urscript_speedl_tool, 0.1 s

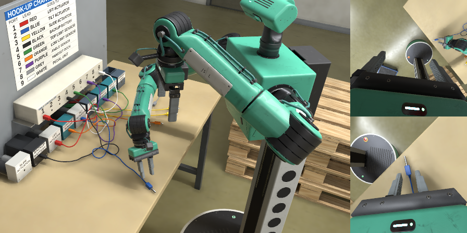R -26 1100 1215, 21 93 -30, -82 0 -57, 32. L 23 565 896, 0 100 0, -25 0 97, 110. Base. Camera 1968, 4 56 83, 100 -8 0

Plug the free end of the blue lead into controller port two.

speedl(in_tool([0.019, 0.001, 0.040, 0.00, 0.05, -0.17]), a=5) # right
rq_move(181) # right
speedl(in_tool([0.000, 0.000, 0.000, 0.00, 0.00, 0.00]), a=5) # left
rq_move(0) # left
set_base([0.000, 0.000, 0.00])
